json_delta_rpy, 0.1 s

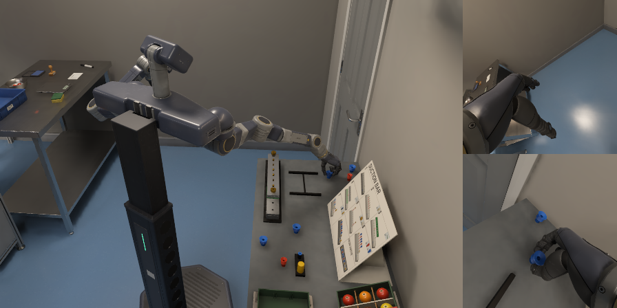R 679 -439 880, 0 0 -100, 64 -77 0, 25, tips 15 25 125, 24 64 126, 6 66 126, -10 40 66, -22 39 59. L 426 451 1184, 0 -1 -100, -82 -57 0, 96, tips 15 12 123, 21 -106 124, 4 -106 125, -13 -107 122, -28 -104 102. Base. Camera -813 -926 2023, 67 49 -56, 58 -81 -2

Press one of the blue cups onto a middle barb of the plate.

{"right": {"grip": 0.09, "thumb": {"thumb_x": 0.5, "thumb_y": 3.3, "thumb_z": -0.8}, "index": {"index_x": -0.1, "index_y": -1.4, "index_z": -0.3}, "middle": {"middle_x": 0.0, "middle_y": -1.4, "middle_z": -0.7}, "ring": {"ring_x": 0.0, "ring_y": 0.0, "ring_z": -1.0}, "little": {"little_x": 0.4, "little_y": 0.0, "little_z": -1.5}}}
